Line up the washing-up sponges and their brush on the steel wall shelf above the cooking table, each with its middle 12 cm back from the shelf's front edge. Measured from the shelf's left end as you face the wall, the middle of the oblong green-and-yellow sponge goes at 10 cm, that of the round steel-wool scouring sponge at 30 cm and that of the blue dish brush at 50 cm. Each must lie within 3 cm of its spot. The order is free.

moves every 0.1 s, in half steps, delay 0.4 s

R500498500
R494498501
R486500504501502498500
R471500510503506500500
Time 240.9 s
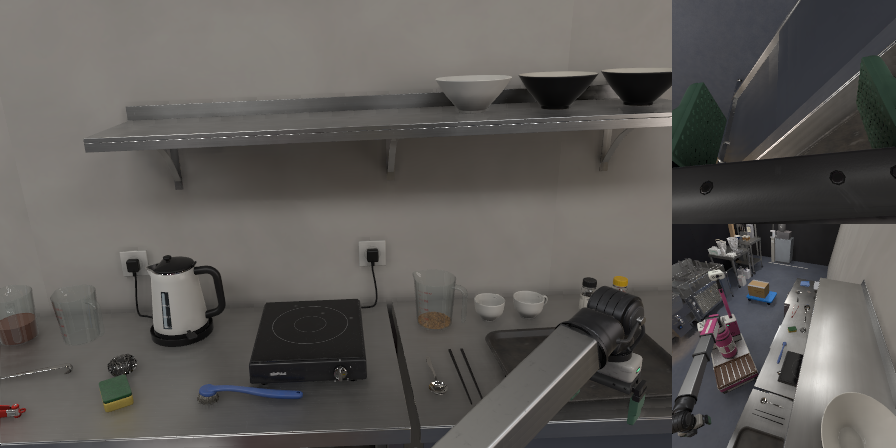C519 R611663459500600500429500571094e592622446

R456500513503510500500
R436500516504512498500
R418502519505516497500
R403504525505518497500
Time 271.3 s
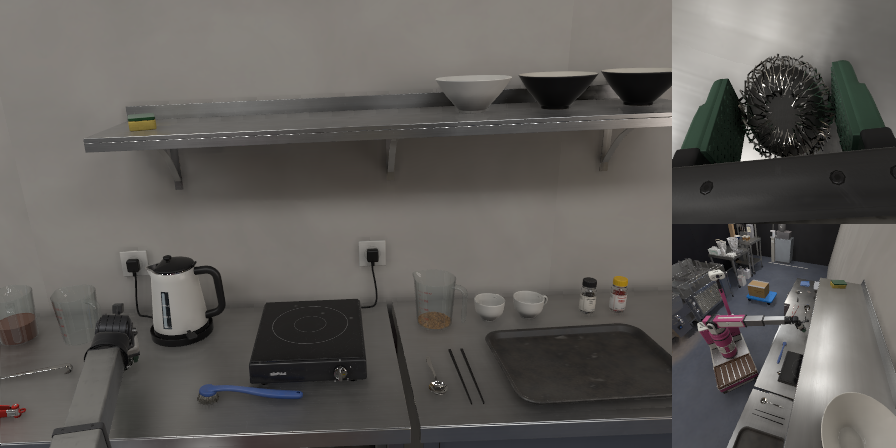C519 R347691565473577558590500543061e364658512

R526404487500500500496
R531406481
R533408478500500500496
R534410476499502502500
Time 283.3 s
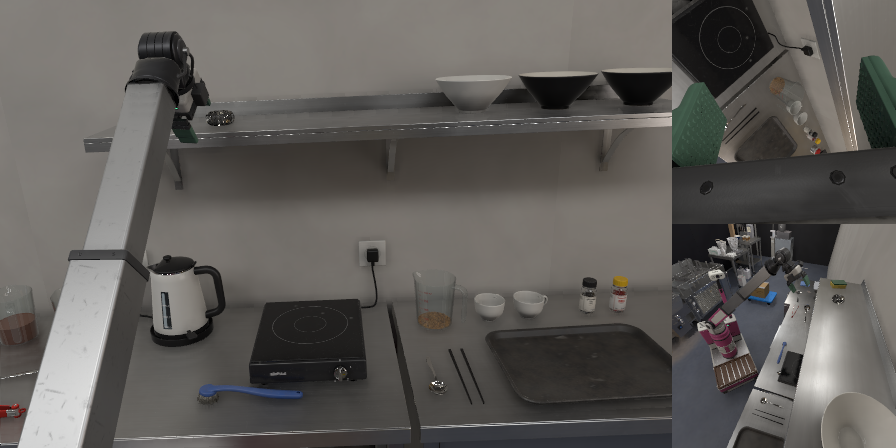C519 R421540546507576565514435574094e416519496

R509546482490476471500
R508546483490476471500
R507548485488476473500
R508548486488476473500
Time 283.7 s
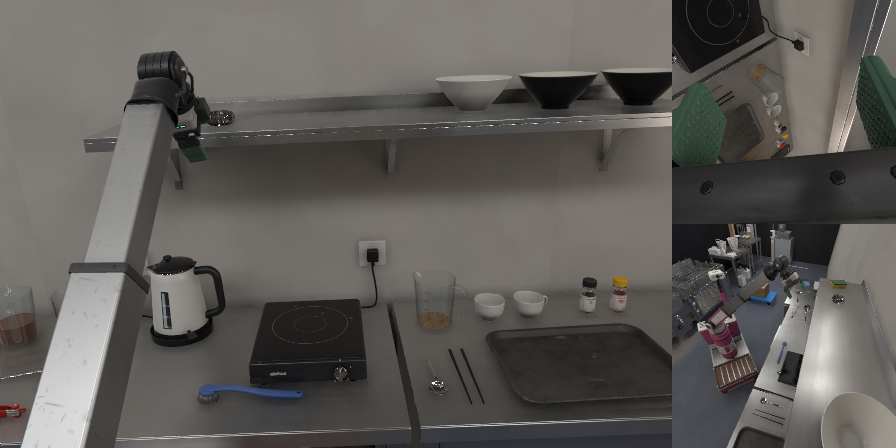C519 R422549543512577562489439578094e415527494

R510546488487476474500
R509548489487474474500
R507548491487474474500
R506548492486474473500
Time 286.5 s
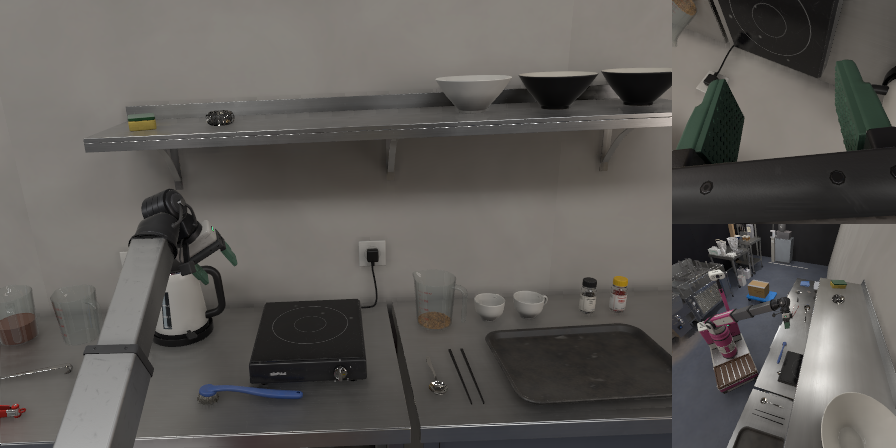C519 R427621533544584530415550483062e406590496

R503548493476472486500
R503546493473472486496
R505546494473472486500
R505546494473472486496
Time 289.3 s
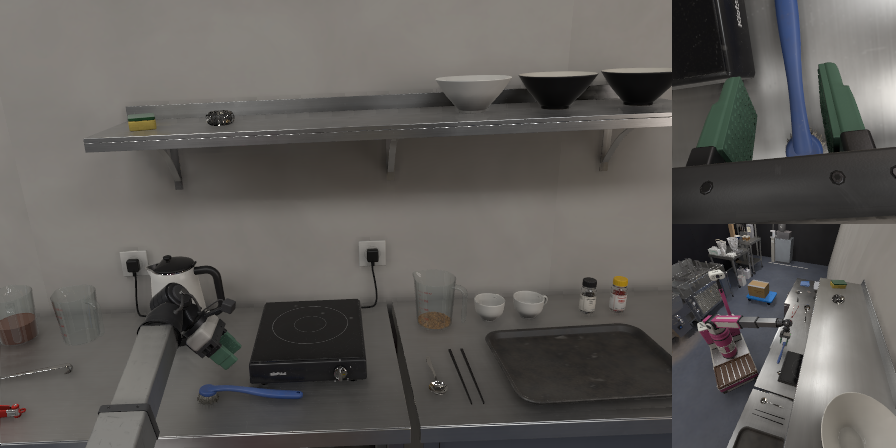C519 R430673527565576500501500400046e399642503

R502538494
R501540496500502503500
R501538498
R503538500
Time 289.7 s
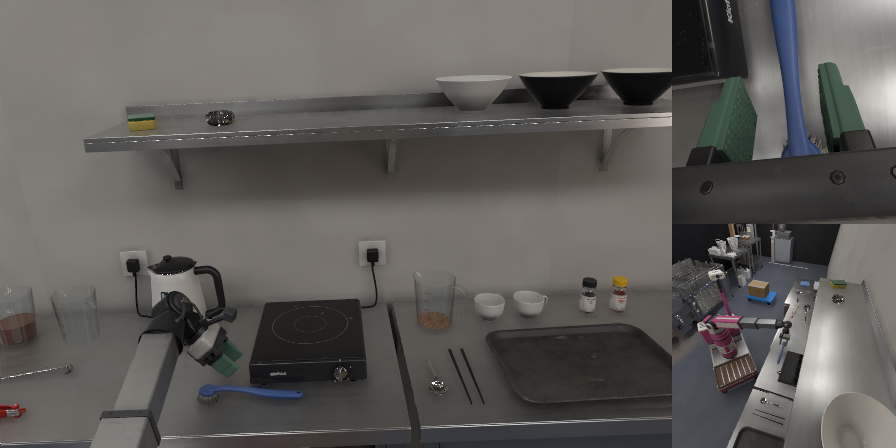C519 R431678526565576500501500400046e400646502

R503536500
R503530500
R501522498
R501514498
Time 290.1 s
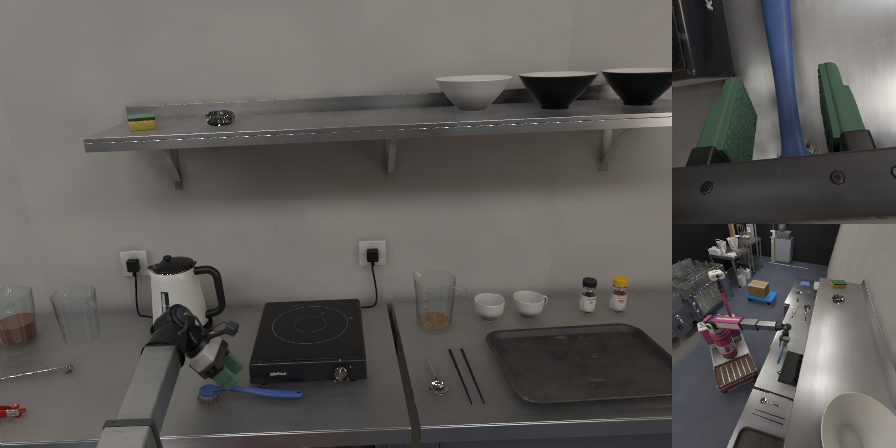C519 R431687526564577500500500400046e400653501

R501508498
hold
R503500500
R503498500500500500492
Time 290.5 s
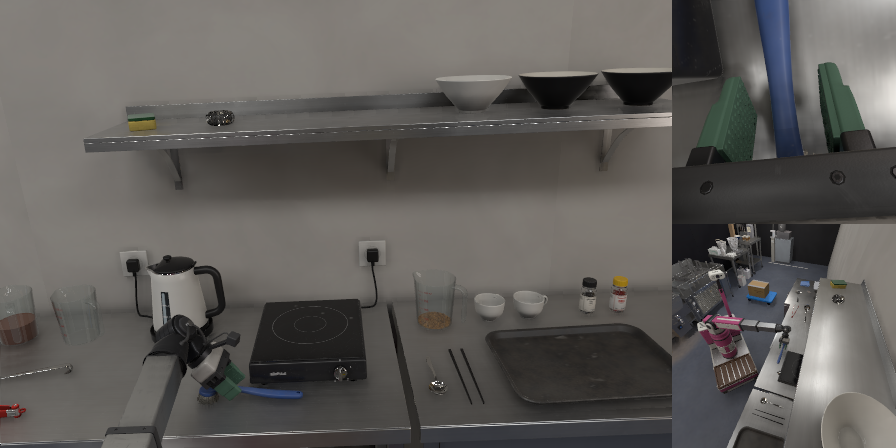C519 R431693526564577500500500400046e400660501

hold
hold
R501498498500500500492
hold
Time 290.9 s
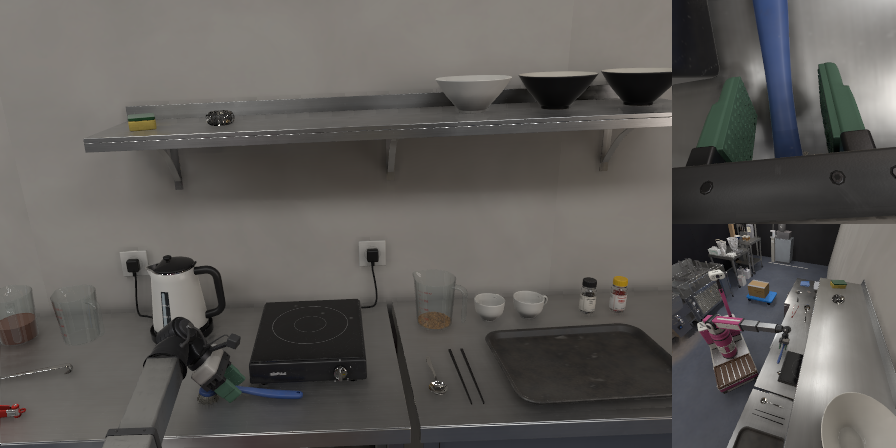C519 R431694526564577500500500400046e400660501

R501498498500500500492
hold
R504496498500500500492
hold
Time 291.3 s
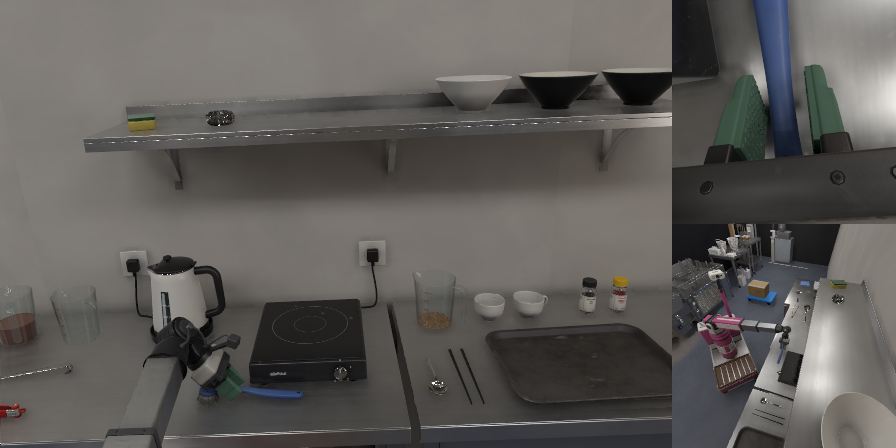C519 R431694526564577500500500400030e400661501

R501498498500500500492
hold
hold
hold
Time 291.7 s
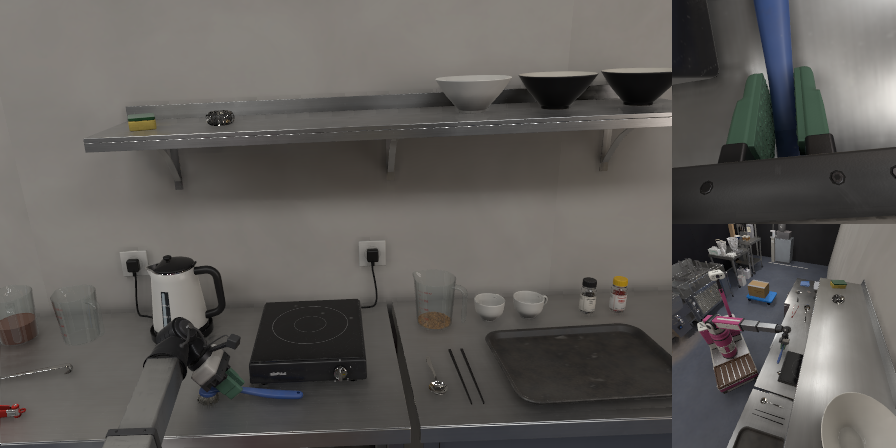C519 R431694526564577500500500400017e400661501

hold
R503496500
hold
hold
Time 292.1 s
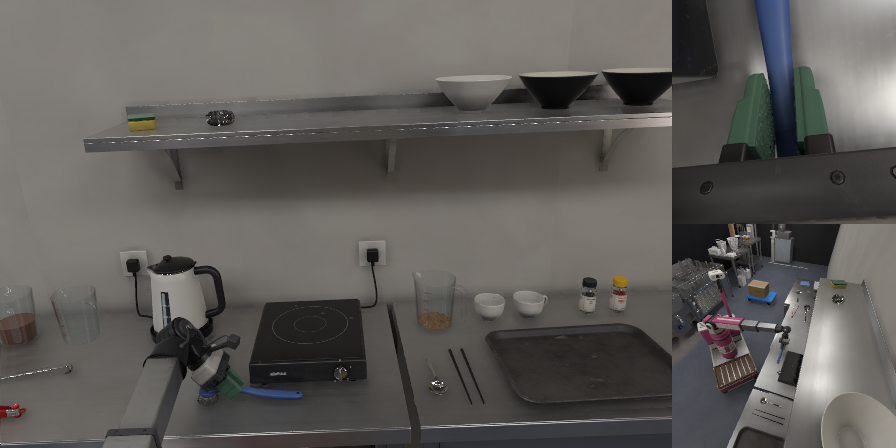C519 R431694526564577500500500400017e400661501

hold
R501490498
R501480498
R501464498
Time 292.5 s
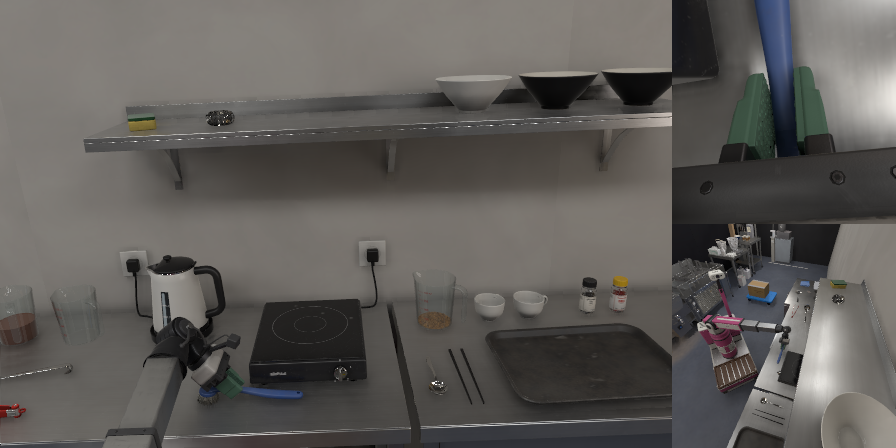C519 R431694526564577500500500400017e400661501

R501450498
R501430498
R501414498
R504406498
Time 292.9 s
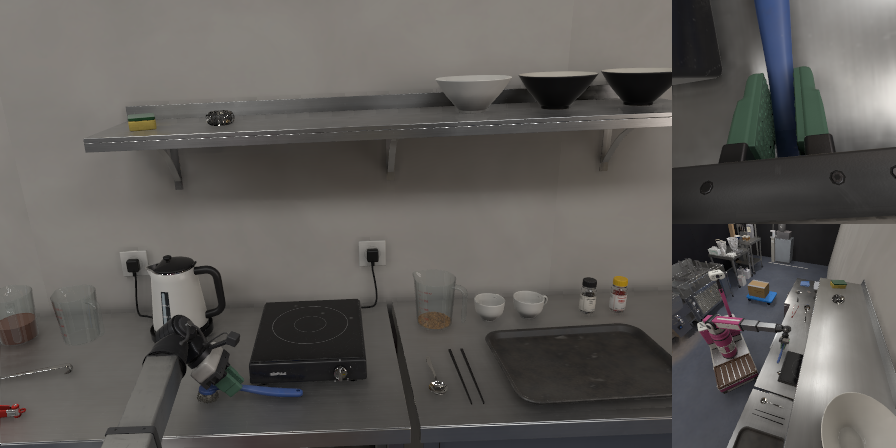C519 R431692526564577500500500400017e400659501

R506402499
R508400499500496500500
R510398500500490500500
R513398500501488498500
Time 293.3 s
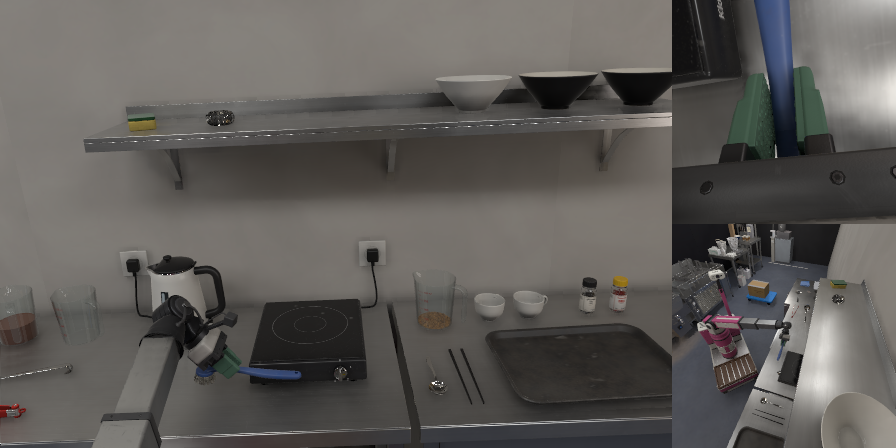C519 R431675525564577500500500400017e400644501

R516400502501488498500
R518400499500488500500
R520400498500486500500
R518400497500486500500
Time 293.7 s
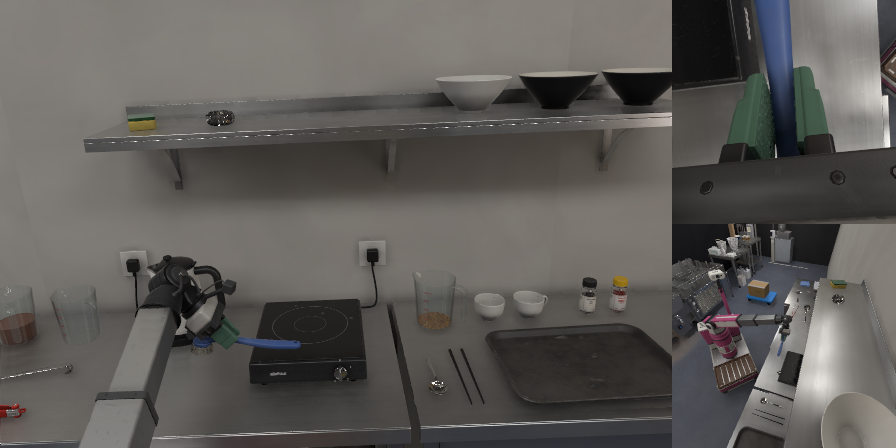C519 R432655526564577503505500400017e401626501

R518402499500486500500
R517402501500486500500
R516402502501486498500
R516402502501488498500
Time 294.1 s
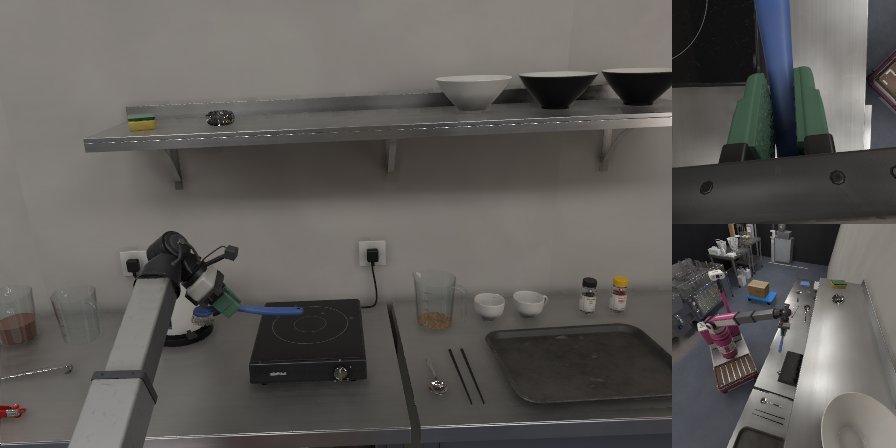C519 R435638526563577509513500401017e403613499

R519400502500488500500
R517402504500486500500
R516400502500486500500
R514400501500486500500
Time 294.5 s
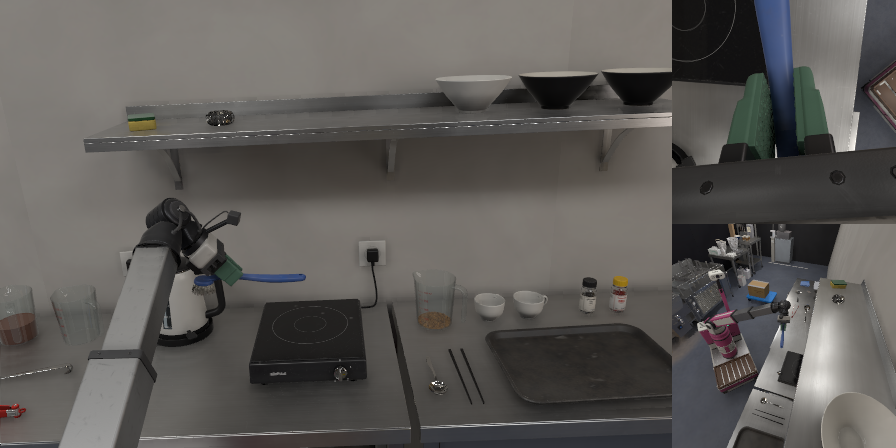C519 R438616526562577515523501403017e407591497

R516398502500488500500
R516400502501488498500
R517402501500486500500
R518402499500486500500
